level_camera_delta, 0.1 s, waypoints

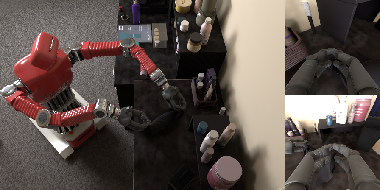R 14 1102 572, 90 41 -13, -15 0 -99, 0, tips 18 -4 146, 18 6 147, -18 7 146, -18 -9 145. L 223 1239 744, 61 54 -58, -69 0 -72, 0, tips 19 3 148, 18 -6 149, -18 -9 147, -18 9 147. Camera 1300, 0 83 56, 100 0 0

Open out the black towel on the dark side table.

R503554460501496504500t500524485i500463474m500468479r500531482 L499507501500500500500t500473483i500540472m500535477r500463476
